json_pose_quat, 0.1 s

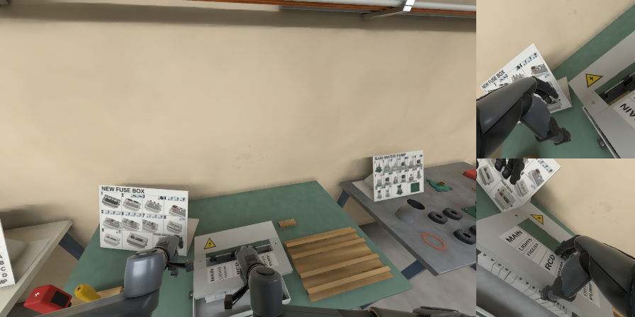R 363 -100 972, 5 1 -100, 100 -1 5, 69, tips 17 5 124, 28 90 125, 6 90 125, -17 91 121. L 437 119 1023, 0 0 -100, -100 3 0, 70, tips 17 -4 124, 28 -90 125, 6 -90 125, -16 -90 121. Base. Head -14 34. Camera 136 -22 1616, 80 -20 -56, -25 -97 0
{"right": {"position": [0.363, -0.100, 0.972], "rotation": [0.013, 0.712, 0.702, 0.019], "gripper": 0.069, "thumb": [0.017, 0.005, 0.124], "index": [0.028, 0.090, 0.125], "middle": [0.006, 0.090, 0.125], "ring": [-0.017, 0.091, 0.121]}, "left": {"position": [0.437, 0.119, 1.023], "rotation": [0.001, -0.696, 0.718, 0.001], "gripper": 0.070, "thumb": [0.017, -0.004, 0.124], "index": [0.028, -0.090, 0.125], "middle": [0.006, -0.090, 0.125], "ring": [-0.016, -0.090, 0.121]}, "base": [0.000, 0.000, 0.000], "head": [-0.250, 0.599]}

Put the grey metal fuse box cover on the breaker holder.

{"right": {"position": [0.331, -0.089, 0.971], "rotation": [0.020, 0.715, 0.698, 0.028], "gripper": 0.054, "thumb": [0.020, 0.045, 0.117], "index": [0.026, 0.068, 0.124], "middle": [0.006, 0.078, 0.123], "ring": [-0.017, 0.085, 0.121]}, "left": {"thumb": [0.017, -0.003, 0.124], "index": [0.027, -0.090, 0.125], "ring": [-0.017, -0.090, 0.121]}, "head": [-0.251, 0.598]}
